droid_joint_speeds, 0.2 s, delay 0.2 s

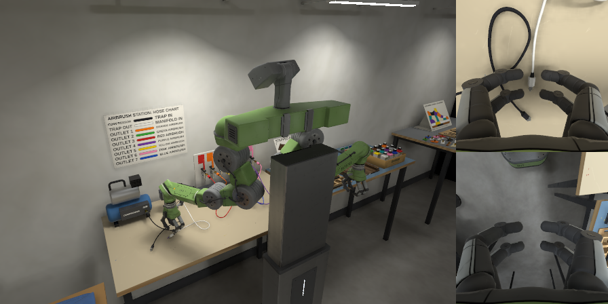R joints 102 -41 86 73 108 161 11, 17 -512 195, 0 0 -100, 100 -8 0, 25, tips 18 -21 131, 18 21 130, -18 21 131, -18 -21 131. L joints 29 -27 83 30 33 -105 30, 419 381 39, 0 0 -100, -90 -43 0, 25, tips 18 20 130, 18 -21 131, -18 -20 131, -18 21 131. Torso joints 832. Base. Camera -776 668 982, 81 -43 -39, -48 -88 -3

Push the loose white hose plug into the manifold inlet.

[0.00, 0.00, 0.00, 0.00, 0.00, 0.00, 0.00, 0.80, 0.000, 0.000, 0.000, 0.000, 0.000, 0.000, 0.000, 0.000, 0.000, 0.000, 0.000, 0.000, 0.00, 0.15, -0.25, -0.07, -0.10, 0.20, -0.19, 0.80, 0.000, 0.000, 0.000, 0.000, 0.000, 0.000, 0.000, 0.000, 0.000, 0.000, 0.000, 0.000, 0.000, 0.000, 0.000, 0.00]
